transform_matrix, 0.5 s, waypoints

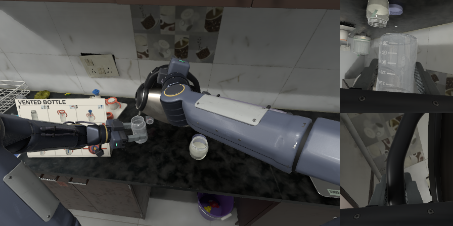R 535 62 490, 98 17 -12, -16 26 -95, 23. L 464 183 240, 53 -76 -38, 82 57 0, 56. Base. Head 7 43. Camera 56 11 738, 72 9 -68, 12 -99 0
right matrix: 0.133 -0.162 0.978 0.535 -0.950 0.261 0.173 0.062 -0.283 -0.952 -0.119 0.490; gripper: 0.023
left matrix: -0.216 0.820 0.530 0.464 0.309 0.573 -0.759 0.183 -0.926 0.000 -0.377 0.240; gripper: 0.056
base: 0.000 0.000 0.000
head: 0.122 0.751

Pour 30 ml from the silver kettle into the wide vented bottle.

right matrix: 0.133 -0.161 0.978 0.534 -0.951 0.258 0.172 0.062 -0.280 -0.953 -0.119 0.492; gripper: 0.001
left matrix: -0.216 0.820 0.530 0.464 0.310 0.573 -0.759 0.183 -0.926 0.001 -0.377 0.240; gripper: 0.046
